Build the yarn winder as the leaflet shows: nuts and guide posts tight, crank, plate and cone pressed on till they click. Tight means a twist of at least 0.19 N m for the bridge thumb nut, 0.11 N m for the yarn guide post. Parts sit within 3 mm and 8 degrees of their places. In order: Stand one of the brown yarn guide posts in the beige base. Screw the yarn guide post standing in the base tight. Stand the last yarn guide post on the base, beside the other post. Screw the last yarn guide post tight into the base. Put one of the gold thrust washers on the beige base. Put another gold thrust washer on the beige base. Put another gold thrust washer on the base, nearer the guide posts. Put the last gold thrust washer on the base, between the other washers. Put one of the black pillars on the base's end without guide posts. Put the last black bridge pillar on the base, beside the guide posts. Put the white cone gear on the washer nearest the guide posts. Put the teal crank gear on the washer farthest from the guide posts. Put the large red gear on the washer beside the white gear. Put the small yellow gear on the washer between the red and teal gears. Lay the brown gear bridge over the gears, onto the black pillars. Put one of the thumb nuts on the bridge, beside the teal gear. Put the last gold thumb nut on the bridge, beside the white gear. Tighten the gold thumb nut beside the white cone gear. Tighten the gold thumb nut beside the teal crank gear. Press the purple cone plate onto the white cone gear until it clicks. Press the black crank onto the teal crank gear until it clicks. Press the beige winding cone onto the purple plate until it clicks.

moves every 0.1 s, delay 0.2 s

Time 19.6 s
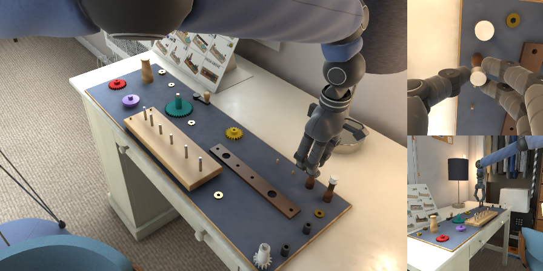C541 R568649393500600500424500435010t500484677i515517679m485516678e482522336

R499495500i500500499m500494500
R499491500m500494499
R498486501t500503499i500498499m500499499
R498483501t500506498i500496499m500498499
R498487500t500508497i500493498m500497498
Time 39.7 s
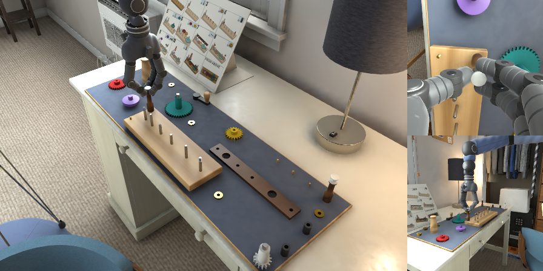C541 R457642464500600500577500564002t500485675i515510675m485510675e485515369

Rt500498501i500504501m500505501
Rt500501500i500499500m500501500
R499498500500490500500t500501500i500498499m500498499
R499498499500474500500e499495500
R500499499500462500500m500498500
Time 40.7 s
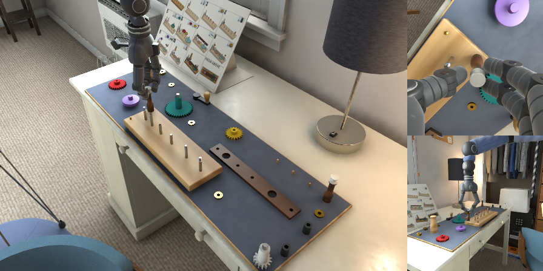C541 R458642464500600500514500599019t500478677i515520678m485520678e485511370

R500499501500458500500
R501499501500458500500e498492503
R500498501500457500500
R499498502500457500500
R499499501500458500500e498492503
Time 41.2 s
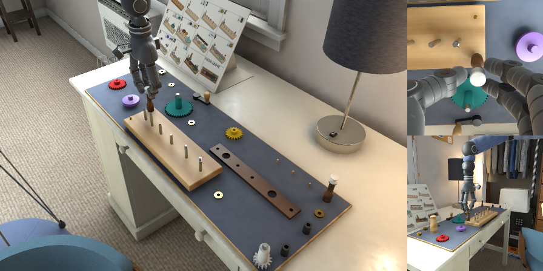C541 R459642464500600500439500580019t500478677i515520678m485520678e484506372

R500499501500458500500
R499498502500458499500
R499498502500458499500e497491506
R499499502500457500500
R499498502500458500500e497491504
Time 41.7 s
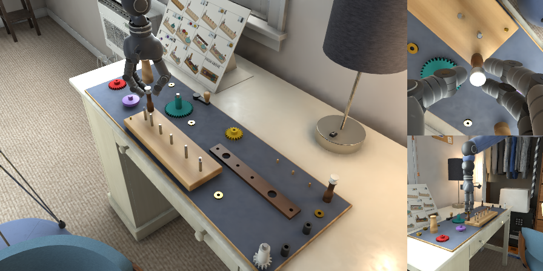C541 R459642465501600500400500504019t500478677i515520678m485520678e482499376

R498499501500458500500
R498498502500457500500e497491505
R498498502500458500500
R498499501500458500500
R497499501500457500500e503507496
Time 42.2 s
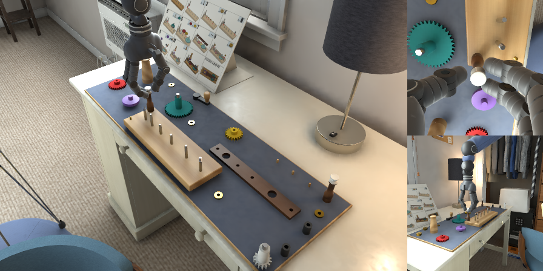C541 R459642466500600500422500437019t500478677i515520678m485520678e480495378

R497498501500457500500
R498499500500458500500
R497499501500458500500
R497499501500458500500
R497498500500458500500e504509492
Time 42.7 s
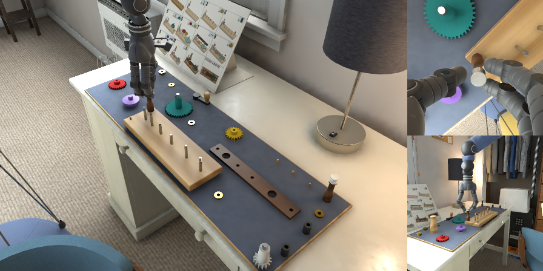C541 R458642466499600500490500401019t500478677i515520678m485520678e480494379

R497498500501458500500
R498500499500457500500
R498499499500457500500
R497499500500458500500e502506496
R498498500500458500500e503509495
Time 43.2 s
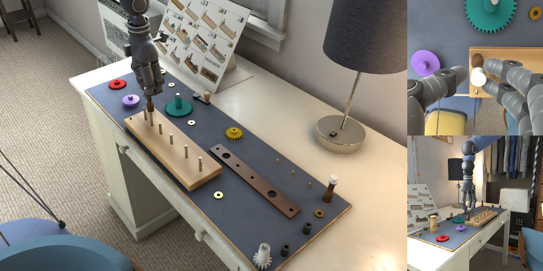C541 R458642466499600500564500423019t500478677i515520678m485520678e480494379

R498499498500458500500
R499499498500458500500
R498499499500458500500
R498498500500467500500e497492504
R499498500500484500500
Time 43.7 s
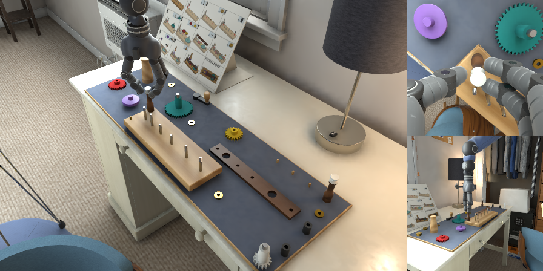C541 R457642465499600500600501492019t500478677i515520678m485520678e480493379

R499499500500496500500
hold
hold
hold
Rt500504500i500497500m500495500
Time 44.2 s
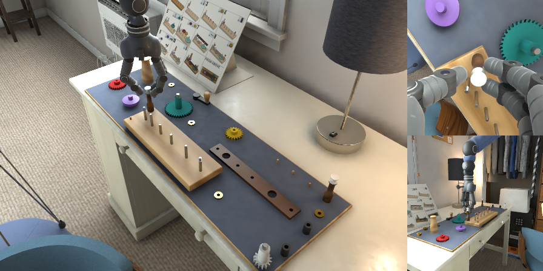C541 R457642465499600500599501514019t500478677i515520678m485520678e479491380

Rt500505500i500496500
Rt500505500i500496500m500494500
Rt500505500i500496500m500498500
Rt500505500i500496500m500500499
Rt500502500i500496500
Rt500504498i500497499m500494498
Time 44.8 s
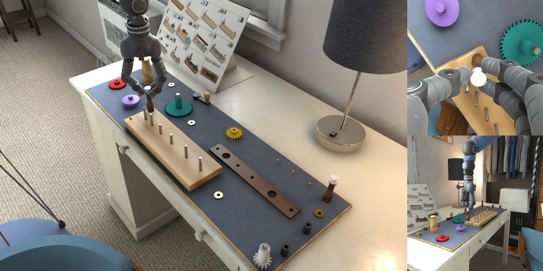C541 R457642465499600500599501514008t500485677i515516678m485516679e479491380

Rt500513494i500491496m500487496
R499499501500503500500t500517492i500488495m500484495
R499499501500517500500i500489495m500487495
R499500502500533499500t500517492i500490496m500487495
R499500502500541500500t500519490i500488495m500486494
R499500503500543500500t500522488i500487494m500485493e505513494
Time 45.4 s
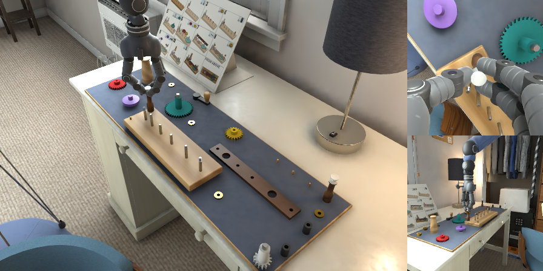C541 R457642465499600500600501497000t500487676i515511676m485510676e479493379

R499500502500543500500m500486494
R499500502500543500500e504512494
R500500502501543500500t500521489
R500500501501543500500
R500500501500543500500e504512494
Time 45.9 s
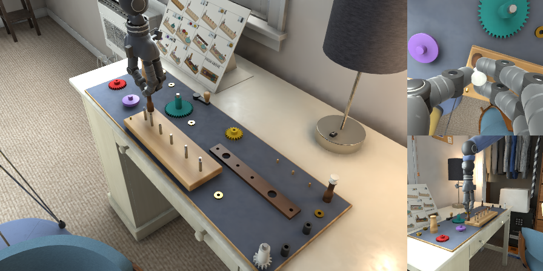C541 R457642466500600500568500427000t500488675i515510676m485509676e481498377

R500500501500543500500
R500500501500544500500e504511493
R500500500501544500500
R500500500501543500500
R500500500500543500500e503512494
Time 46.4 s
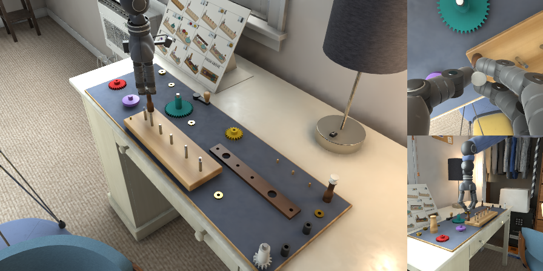C541 R458642466500600500495500400000t500488676i515510676m485509676e483504374

R500500500500543500500
R500500500500542500500
R499500499500542500500e503511493
R499500499500543499500
R499500499500543499500
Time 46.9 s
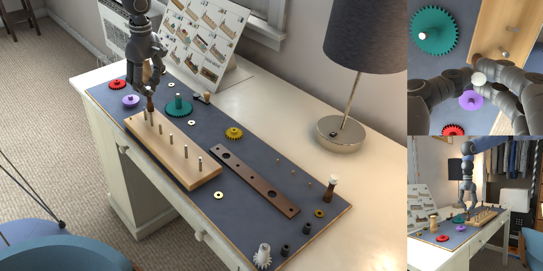C541 R459642466499600500425500433000t500488675i515510676m485509676e484509372

R499500499500543499500e502510495
R499500499500542500500
R498500499500542500500
R498500499500542499500e502510495
R498500499500543499500
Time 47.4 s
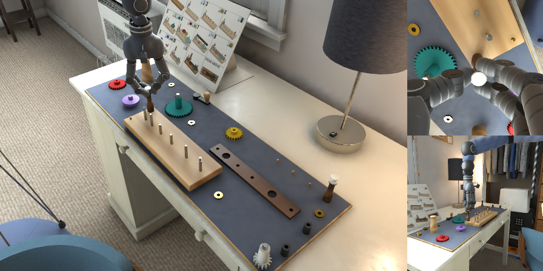C541 R459642465500600500400500507000t500488675i515510675m485509676e485514369

R497500500500543500500
R497500500500543500500e499498502
R497500500499542500500e498487506
R497500501499542500500
R497500501500543500500e501507497
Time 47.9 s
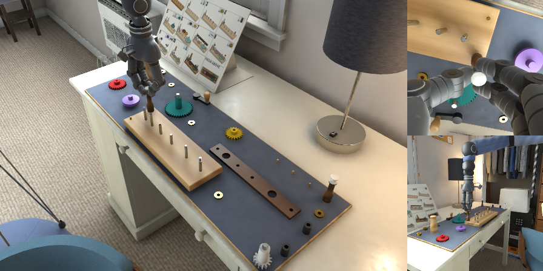C541 R459642464500600501429500571000t500488675i515510675m485508675e486516368

R497500500500543500500
R497500501500542500500
R497500501499542500500e501505500
R497500502499543500500e499490504
R497500502499543500500e499491504
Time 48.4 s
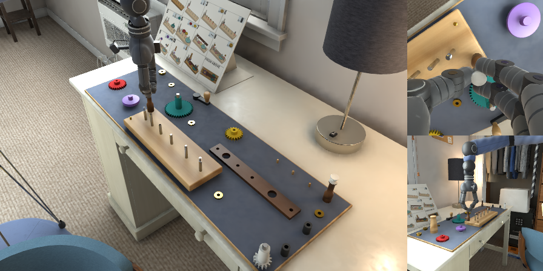C541 R458642464500600500509500600000t500488676i515510675m485508675e486517368

R497500502500542500500
R498500502500539500500e502509496
R498500502500525500500
hold
hold
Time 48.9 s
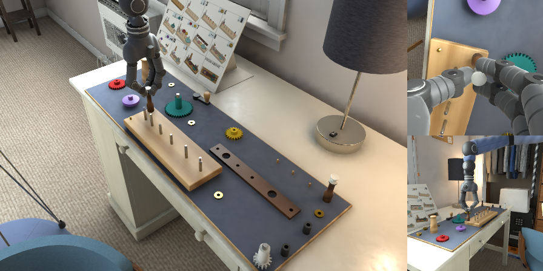C541 R457642464500600500574500567000t500488676i515510675m485508675e486516369

R499499501500500501500
hold
hold
hold
Rt500514492i500493497m500493497
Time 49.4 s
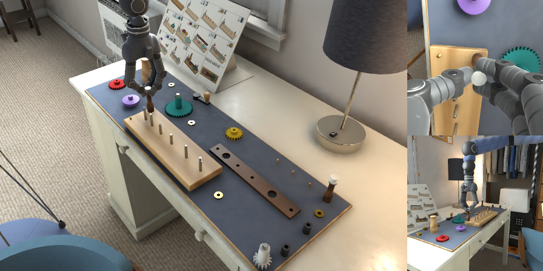C541 R457642464500600500577500564000t500488676i515510675m485508675e486516369

Rt500501498i500503501m500504501
Rt500492501i500510503m500511503
Rt500491501i500511503m500513503
Rt500491501i500512503m500514503
R499500501t500496501i500506501m500509502
Ri500501500m500502500
R499499500500497500500m500499500
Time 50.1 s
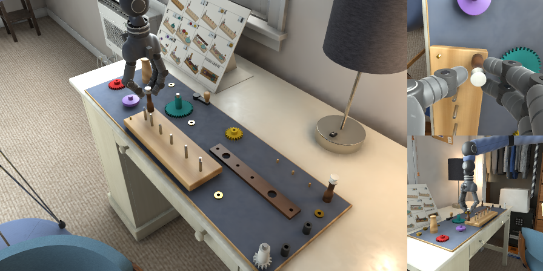C541 R457642465500600499577501564020t500478676i515521678m485521678e486516369

R499498500500482500500t500501500m500498500
R499498500500467499500i500499500e499494501
R500498500500460499500
R500499500500458500500e499493500
R500499499500458500500
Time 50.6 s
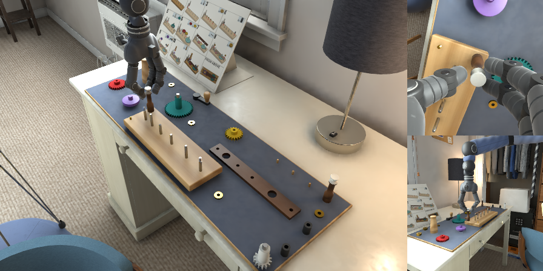C541 R457642465500600500552500586020t500478677i515521678m485521678e485515369

R500499500500459500500e498492503
R500499501500459500500
R500498501500458500500
R500498501500458500500e498492503
R500499501500459500500
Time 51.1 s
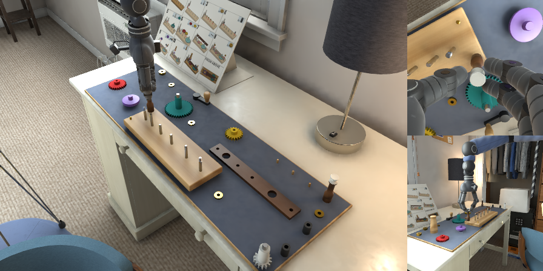C541 R458642464500600500476500597019t500479677i515520678m485520678e485510370

R500499501500459500500
R500499501500459500500e498492504
R500499502500458499500
R499498502500458499500
R499498501500459500500e498493502
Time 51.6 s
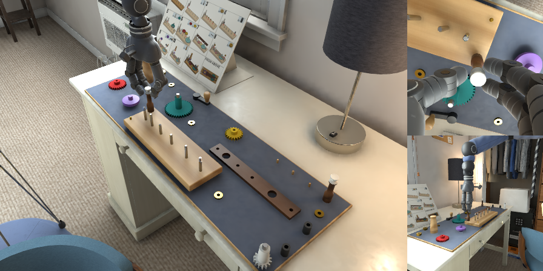C541 R459642465500600500411500545019t500479677i515520678m485520678e483504373

R499498501500459500500
R498499502500459500500e497491505
R498499502500459500500
R499498502500458500500
R499499502500458500500e498492504
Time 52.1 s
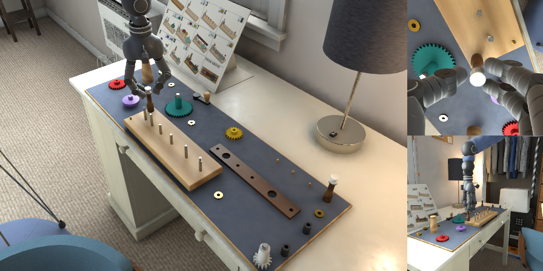C541 R459642465500600500405500470019t500479677i515520678m485520678e482499376

R498499501500459500500
R497498502500459500500e497490505
R497498501500458500500
R497499501500458500500e501502498
R498499500501459500500e503510494
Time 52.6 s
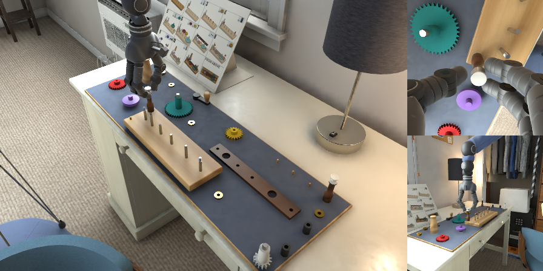C541 R459642466500600500447500415019t500479677i515520678m485520678e480495379

R498499500500462500500t500505500i500496500m500495500
R498499500500476500500i500495500
Rt500505500i500495500m500494500
R498498501500499500500t500505500i500495500m500494500
Rt500505500i500499500m500494500
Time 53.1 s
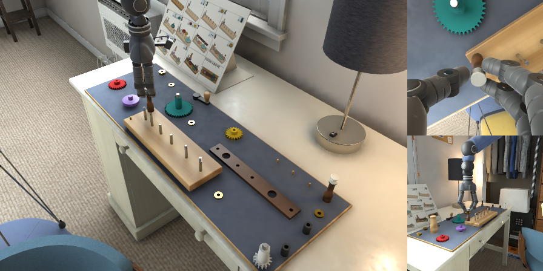C541 R458642466499600500504500400012t500483677i515517678m485517678e480494379

Rt500503500m500500499
Rt500508496i500492497m500493497
Rt500515492i500486494m500487494
R499500500500503499500t500516492i500485494m500486494
R500500500500516499500t500516492m500488495
R500500500500531500500t500517492i500488495m500488495
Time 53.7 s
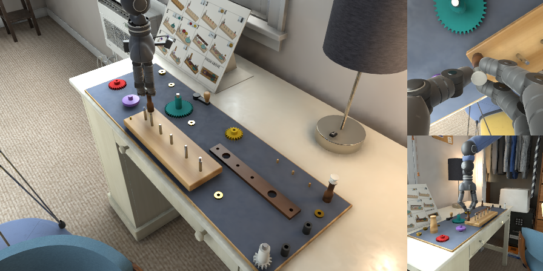C541 R458642466499600500504500400001t500488676i515512677m485511677e480494379

R500500500501539500500t500519491i500487495m500487495
R500500500501540500500t500521489i500485494m500485494e504512492
R500500500500540500500t500522488i500485494m500484493
R500500500500540500500
R500500500500540499500e504512492
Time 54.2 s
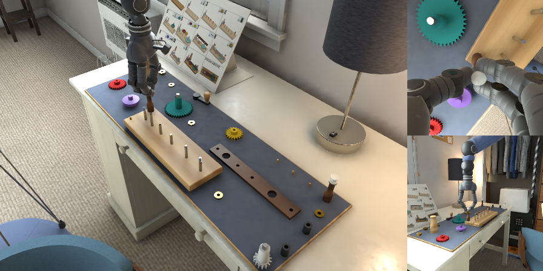C541 R459642466500600500447500415000t500488676i515510676m485508676e482499377

R500500499501540499500
R499500499500539499500e503510494
R499500499500539499500
R499500499500540499500
R499500499500540499500e503510494
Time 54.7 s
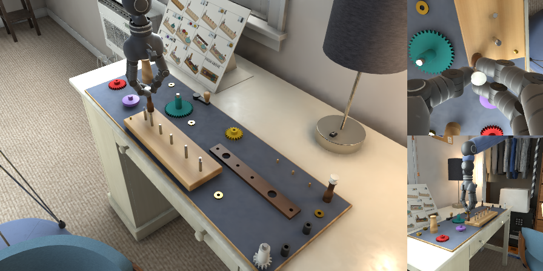C541 R459642465500600500406500466000t500488676i515510676m485507675e483504374

R498500499500540499500
R498500499500540499500
R498500499500540499500e502510496
R498500499500540499500
R497500500500540499500
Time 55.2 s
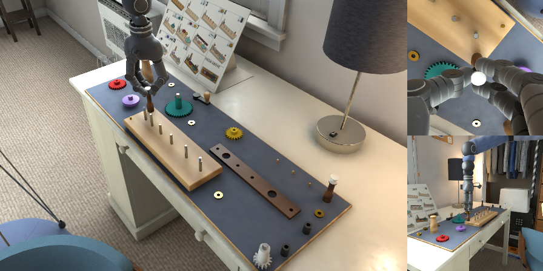C541 R459642465500600500408500539000t500488676i515509676m485507676e484509371

R497500500499537500500e502509498
R498500501499524500500
R499500501
hold
hold
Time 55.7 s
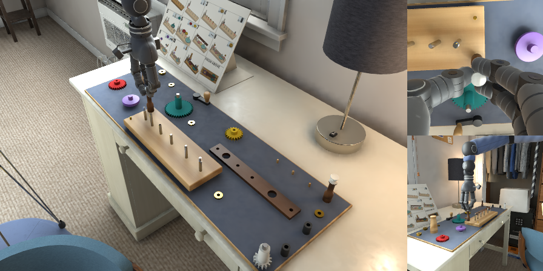C541 R458642464500600500450499586000t500488676i515504675m485510676e485512369

R499500501499513499500
R498500501499525499500
R498499501499529499500e501506500
R498499501499528500500
R498499501499518500500
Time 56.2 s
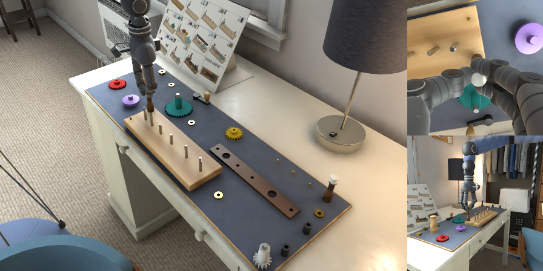C541 R458642464500600500471500596000t500488676i515503675m485511676e485514368

hold
R499499502
hold
R499499502500499501500m500483494
R500499501500489501500t500516492i500499498m500488496
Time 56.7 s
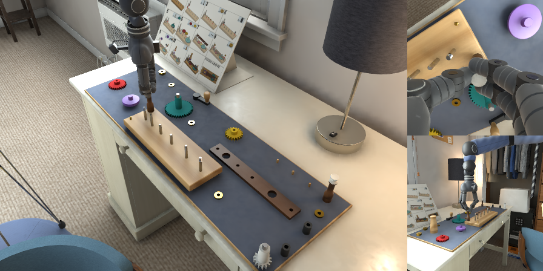C541 R458642464501600500491500600000t500488676i515501674m485511676e485515369

R500500501499480501500t500503498i500508502m500498500e500496501
R500500502499484501500t500490501i500518504m500510502
Rt500488501i500519504m500512502
R499499502t500488501i500522504m500514503
Rt500495500i500524505m500515504
